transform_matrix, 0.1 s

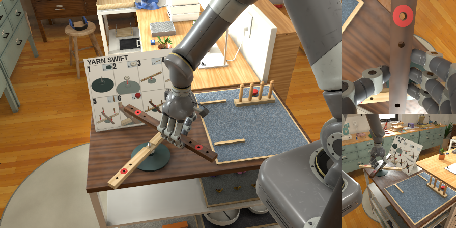R 484 232 143, -3 6 -100, -45 89 6, 24, tips 0 -24 175, 30 23 178, 0 23 178, -30 23 177. Base. Camera -243 525 885, 73 -26 -64, -37 -93 -4
matrix: -0.893 -0.449 -0.031 0.484 -0.450 0.891 0.057 0.232 0.002 0.065 -0.998 0.143; gripper: 0.024; thumb: 0.000 -0.024 0.175; index: 0.030 0.023 0.178; middle: 0.000 0.023 0.178; ring: -0.030 0.023 0.177
base: 0.000 0.000 0.000

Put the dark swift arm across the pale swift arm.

matrix: -0.846 -0.532 -0.030 0.501 -0.533 0.844 0.060 0.273 -0.006 0.067 -0.998 0.126; gripper: 0.009; thumb: 0.000 -0.002 0.166; index: 0.030 0.012 0.173; middle: 0.000 0.010 0.173; ring: -0.030 0.012 0.174
